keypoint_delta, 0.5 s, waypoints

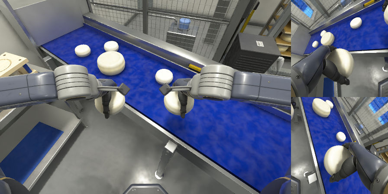R 127 434 318, 0 100 -3, -9 3 100, 96, tips 15 -14 122, 21 112 121, 5 108 125, -12 102 122, -28 101 104. L -132 433 315, 0 100 -4, -9 -4 -100, 96, tips 16 13 122, 21 -113 120, 5 -109 124, -12 -106 122, -28 -103 103. Base. Head 0 52. Camera 638, 0 79 62, 100 0 0

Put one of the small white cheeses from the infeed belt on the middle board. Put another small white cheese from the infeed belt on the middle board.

R499498498499500505500499496t496518502i499473507m500484501r501493501l500500500 L499498498500500505500500496t497483502i499527507m499513502r501508502l500500500 B539641639 E501500
